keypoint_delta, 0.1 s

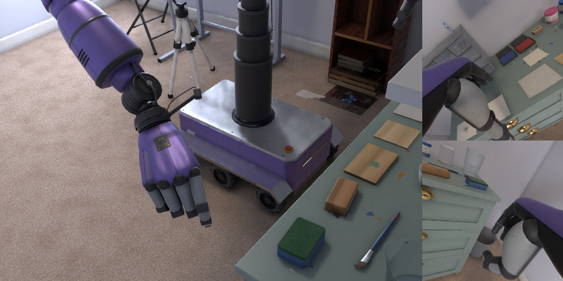R -73 851 814, 29 93 -24, 21 -30 -93, 36, tips 26 39 206, 27 126 208, 10 76 130, -17 70 116, -37 69 104. L 601 624 1285, 0 100 0, -76 0 65, 168, tips 26 19 216, 37 -182 218, 7 -183 219, -22 -184 213, -49 -181 180. Camera 979, -4 61 79, 100 6 0

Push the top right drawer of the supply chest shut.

done
